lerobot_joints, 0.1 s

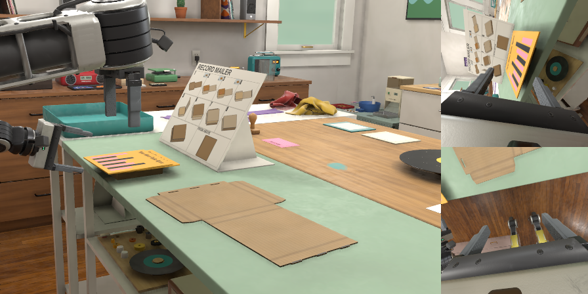R joints 100 6 -83 78 -82 100 -107, 447 29 229, 0 0 -100, 0 -100 0, 110. L joints -21 48 7 115 6 -24 -47, 479 400 71, 96 4 -29, -29 -1 -96, 84. Torso joints 380. Base. Camera 102 -888 402, 51 83 -23, 85 -52 2
{"right_j1.pos": 99.8, "right_j2.pos": 6.3, "right_j3.pos": -83.3, "right_j4.pos": 77.6, "right_j5.pos": -82.1, "right_j6.pos": 99.6, "right_j7.pos": -107.4, "right_grip.pos": 100, "left_j1.pos": -21.4, "left_j2.pos": 47.8, "left_j3.pos": 7.3, "left_j4.pos": 114.9, "left_j5.pos": 5.9, "left_j6.pos": -23.7, "left_j7.pos": -46.7, "left_grip.pos": 76, "t1.pos": 380.1, "forward.pos": 0.0, "left.pos": 0.0, "turn_left.pos": 0.0}

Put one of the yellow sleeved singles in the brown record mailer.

{"right_j1.pos": 99.8, "right_j2.pos": 6.3, "right_j3.pos": -83.3, "right_j4.pos": 77.5, "right_j5.pos": -82.1, "right_j6.pos": 99.6, "right_j7.pos": -107.5, "right_grip.pos": 100, "left_j1.pos": -19.2, "left_j2.pos": 48.2, "left_j3.pos": 5.5, "left_j4.pos": 113.0, "left_j5.pos": 6.2, "left_j6.pos": -23.2, "left_j7.pos": -46.8, "left_grip.pos": 76, "t1.pos": 380.1, "forward.pos": 0.0, "left.pos": 0.0, "turn_left.pos": 0.0}
